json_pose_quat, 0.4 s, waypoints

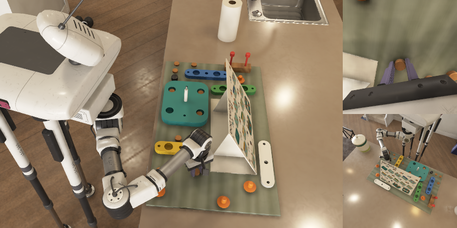R 619 -1 25, 0 0 -100, -71 -70 0, 29. Base. Camera 742 -720 1226, -20 62 -76, 95 32 1
{"arm": {"position": [0.619, -0.001, 0.025], "rotation": [0.000, 0.922, -0.387, 0.001], "gripper": 0.029}, "base": [0.000, 0.000, 0.000]}

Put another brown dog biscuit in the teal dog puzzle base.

{"arm": {"position": [0.611, 0.007, 0.072], "rotation": [0.000, 0.916, -0.401, 0.001], "gripper": 0.026}}
